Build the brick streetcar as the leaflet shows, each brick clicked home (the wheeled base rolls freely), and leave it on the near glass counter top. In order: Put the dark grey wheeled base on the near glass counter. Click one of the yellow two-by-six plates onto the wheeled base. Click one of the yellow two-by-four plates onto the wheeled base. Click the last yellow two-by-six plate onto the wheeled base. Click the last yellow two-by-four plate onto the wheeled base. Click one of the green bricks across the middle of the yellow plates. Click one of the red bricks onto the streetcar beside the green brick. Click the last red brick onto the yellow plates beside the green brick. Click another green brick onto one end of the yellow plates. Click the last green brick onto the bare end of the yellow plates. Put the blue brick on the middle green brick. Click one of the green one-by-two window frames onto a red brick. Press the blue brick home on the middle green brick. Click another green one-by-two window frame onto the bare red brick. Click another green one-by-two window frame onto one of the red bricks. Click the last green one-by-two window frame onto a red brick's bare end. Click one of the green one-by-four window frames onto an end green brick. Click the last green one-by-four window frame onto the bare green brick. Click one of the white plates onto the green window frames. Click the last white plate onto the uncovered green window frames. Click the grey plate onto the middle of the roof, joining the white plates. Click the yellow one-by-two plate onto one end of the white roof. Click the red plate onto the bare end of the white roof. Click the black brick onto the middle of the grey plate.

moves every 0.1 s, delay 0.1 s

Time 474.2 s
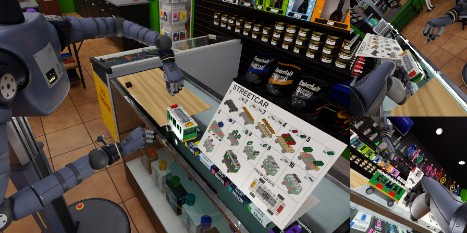C535 R481651424578550539544413522000t521544580i517546624m506543574r490540566l478539560e384640337 L495633479500600499458501591000t518463606i519443608m506457574r490459566l479461560e430581557

hold
hold
hold
R499500500 Lt500503505i498496506
Lt500517515i497481516
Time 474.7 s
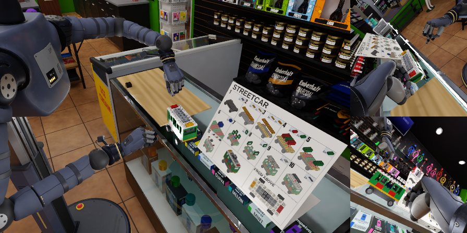C535 R481651424578550538544413522000t521544580i517546624m506543574r490540566l478539560e384640337 L495634479500600499458500591000t518463606i519443608m506457574r490459566l479461560e430581557

Lt501535518i497463516
L500500500t501542511i498463508
R500500500500499500500 Lt498531502i500473499
Lt496516498
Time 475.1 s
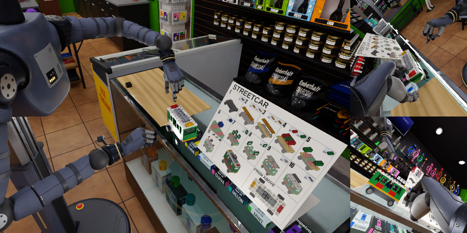C535 R481651424578550538545413522000t521544580i517546624m506543574r490540566l478539560e384640337 L495634479500600499458500591050t518497625i515406626m506457574r490459566l479461560e430581557

hold
hold
hold
L493498510t500494502i500503501
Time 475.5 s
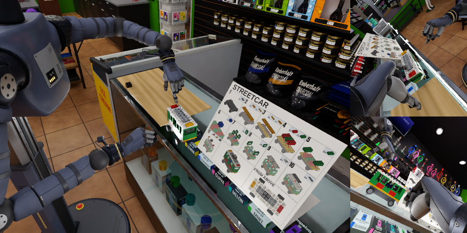C535 R481651424577550539544413523000t521544580i517546624m506543574r490540566l478539560e384640336 L495634479500600499458500591071t515512623i515396624m506457574r490459566l479461560e430581557

L485497520t501484501i500511501
L477497529i500512501
L472498535t500490500i500511500
L469499540t500490500i500511500
